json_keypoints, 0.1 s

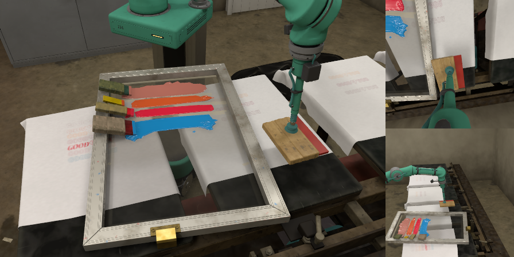R 465 683 81, 5 9 -99, -71 71 3, 0. Camera 1114 732 636, -66 -33 -68, -45 89 0
{"arm": {"points": [458.9, 672.0, 200.5, 472.3, 675.6, 80.9, 458.2, 689.7, 81.4]}}

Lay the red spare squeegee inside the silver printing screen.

{"arm": {"points": [458.7, 671.8, 208.3, 472.1, 675.4, 88.6, 458.0, 689.6, 89.2]}}
